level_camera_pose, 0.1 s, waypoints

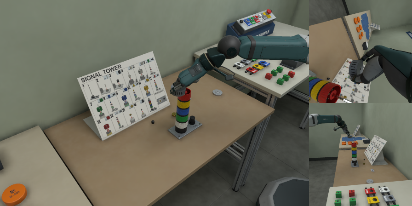R 95 527 783, -34 82 46, -81 -1 -58, 33, tips 15 13 124, 16 78 126, 6 45 63. Base. Camera 827, 0 61 80, 100 -1 0
R524632446466582546419499442033t500500500i500500500m500500500 B500500500

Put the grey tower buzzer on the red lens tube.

R530618459468582547417499445019t501516498i501484498
